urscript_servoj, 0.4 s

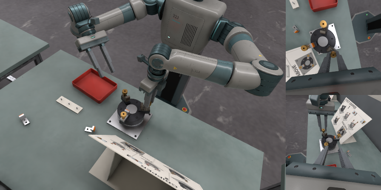R joints 59 39 -27 111 -89 90 -14, 613 -142 226, 22 70 -67, 95 -30 0, 44. L joints 104 24 -96 100 103 -88 158, 587 70 153, 0 0 -100, -99 11 0, 24. Torso joints 654. Base. Camera 1063 237 805, -58 -25 -77, -52 84 12
servoj([1.0293, 0.6736, -0.4769, 1.9358, -1.5571, 1.5671, -0.2360]) # right
rq_move(167) # right
servoj([1.8219, 0.4260, -1.6683, 1.7410, 1.7949, -1.5406, 2.7607]) # left
rq_move(207) # left
set_torso([0.654])
set_base([0.000, 0.000, 0.0000])

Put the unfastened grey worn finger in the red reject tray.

servoj([1.8335, 0.4260, -1.6602, 1.7353, 1.8080, -1.5525, 2.7560]) # left
rq_move(254) # left
